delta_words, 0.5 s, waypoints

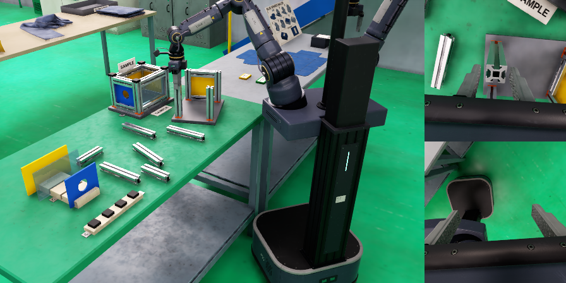R 662 537 2084, 0 100 0, 95 0 30, 110. L -159 709 1805, 0 100 0, 18 0 98, 44. Base. Camera 888, 0 49 87, 100 0 0

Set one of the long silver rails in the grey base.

R right 0 tipaway 0 L left 60 up 13 near 64 tipnear 1 cw 8 tipright 5 close 2 B500500500
